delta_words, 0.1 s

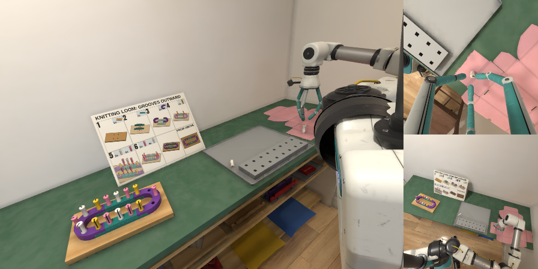R 462 377 846, 0 100 -1, 70 1 71, 27, tips 0 -20 199, 17 10 200, -17 10 200. Base. Camera 1271, -5 44 90, 99 11 0

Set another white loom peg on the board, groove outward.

R right 5 down 21 away 3 tipaway 0 close 1t500500501i500500500m500500500 B500500500
